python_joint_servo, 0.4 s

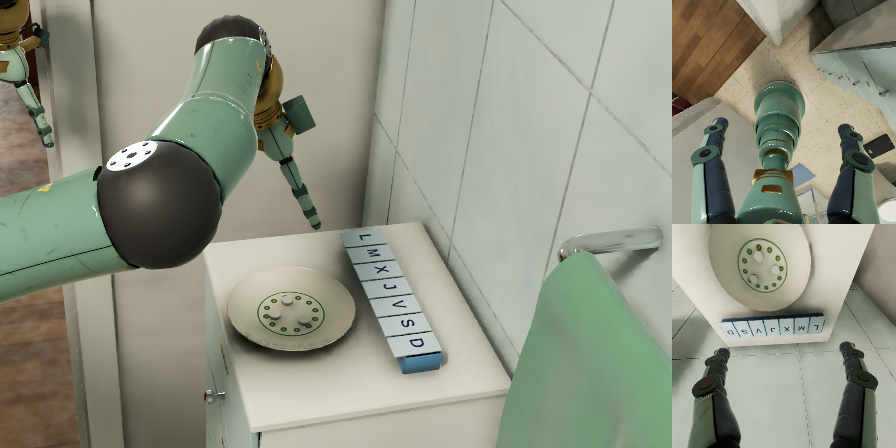R joints -30 120 41 100 90 -80 -13, 443 -347 1011, 29 -30 -91, 71 71 0, 83, tips 0 -49 96, 0 49 97. L joints 100 15 -70 95 -85 110 -8, 382 -18 1000, 0 0 -100, 0 -100 0, 83, tips 0 50 96, 0 -49 97. Torso joints 300. Camera -274 -749 1565, 73 36 -58, 49 -87 7
right.servo_j([-0.519, 2.102, 0.715, 1.744, 1.565, -1.392, -0.234])
right.gripper.move(0.083)
right.move_thumb(0.000, -0.049, 0.096)
right.move_index(0.000, 0.049, 0.097)
left.servo_j([1.737, 0.254, -1.226, 1.656, -1.491, 1.922, -0.146])
left.gripper.move(0.083)
left.move_thumb(0.000, 0.050, 0.096)
left.move_index(0.000, -0.049, 0.097)
torso.move(0.300)

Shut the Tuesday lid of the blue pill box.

finish()
